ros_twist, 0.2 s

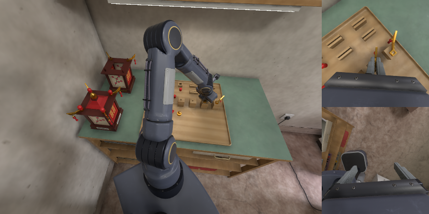R 342 -464 347, 0 0 -100, 0 -100 0, 110. L 497 387 72, 43 8 -90, 18 -98 0, 5. Base. Head 62 55. Camera 6 64 723, 27 51 -82, 88 -47 0

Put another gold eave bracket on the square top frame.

right_twist: {linear: {x: 0.000, y: 0.000, z: 0.000}, angular: {x: 0.00, y: 0.00, z: 0.00}}
right_gripper: {position: 0.110}
left_twist: {linear: {x: -0.002, y: 0.001, z: 0.045}, angular: {x: 0.00, y: 0.00, z: 0.00}}
left_gripper: {position: 0.000}
cmd_vel: {linear: {x: 0.000, y: 0.000}, angular: {z: 0.00}}
head: {pan: 0.00, tilt: 0.00}
